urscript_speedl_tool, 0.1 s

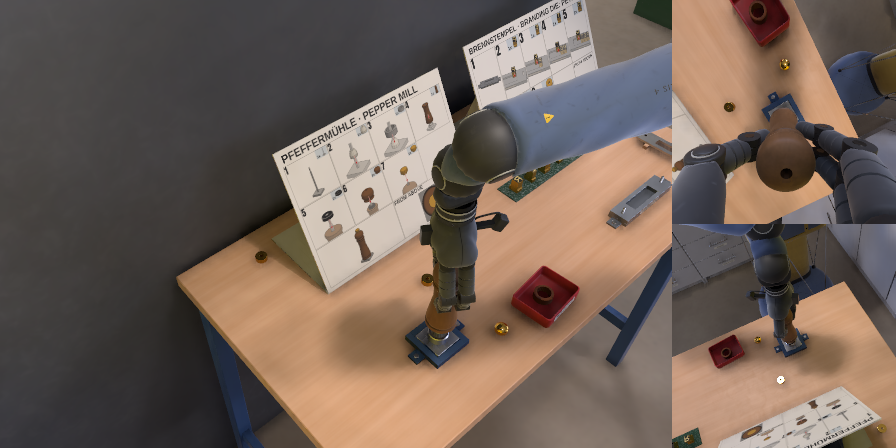R 172 871 665, 3 100 -1, 12 -1 -99, 29, tips 0 -28 176, 15 24 178, -15 24 178. Base. Camera 1034, -1 73 68, 100 1 0

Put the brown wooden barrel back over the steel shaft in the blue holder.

speedl(in_tool([-0.001, 0.003, 0.027, 0.00, 0.00, 0.00]), a=5)
rq_move(232)
set_thumb([0.000, 0.000, 0.000])
set_index([0.000, 0.000, 0.000])
set_middle([0.000, 0.000, 0.000])
set_base([0.000, 0.000, 0.00])
